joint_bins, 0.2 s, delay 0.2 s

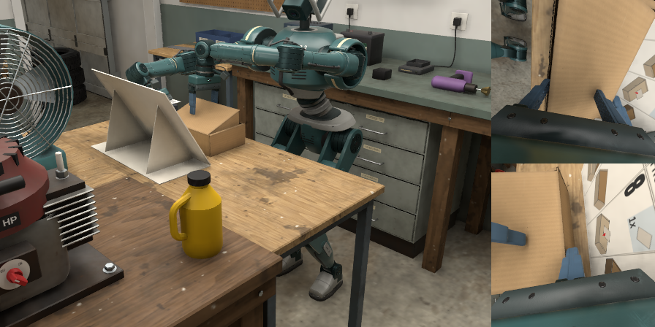R joints 84 21 -73 43 111 -92 -70, 598 -116 69, -17 57 -81, 99 10 -14, 0. L joints 102 -1 -93 74 -84 88 -16, 475 -83 105, 12 0 -99, 99 -1 12, 84. Torso joints 304. Base. Camera 1565 1236 637, -64 -65 -40, -71 70 -1

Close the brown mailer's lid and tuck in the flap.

135 140 131 135 123 124 123 93 126 128 129 127 133 131 128 251 128 128 128 128
